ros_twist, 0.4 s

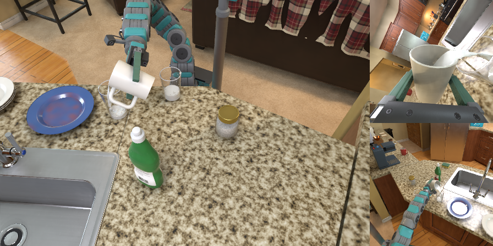R 543 138 1061, 84 53 -15, 10 -41 -91, 73. Camera 937 556 1570, -53 -34 -78, -50 87 -3

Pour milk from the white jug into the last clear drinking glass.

twist: {linear: {x: 0.001, y: 0.001, z: 0.003}, angular: {x: 0.06, y: 0.01, z: 0.00}}
gripper: {position: 0.063}
